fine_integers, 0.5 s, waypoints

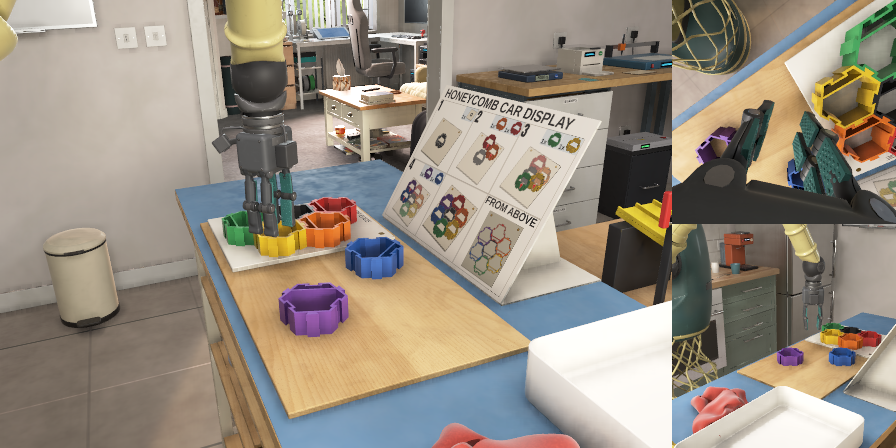R 638 -43 114, 0 0 -100, 98 18 0, 37. Base. Camera 17 -687 451, 72 59 -37, 62 -78 -4
63797,-4271,11354,-20113,-24127,-9,3729,0,0,0

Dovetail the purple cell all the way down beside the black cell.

60186,-15919,9915,-13945,-28108,74,3608,1,-1,-1
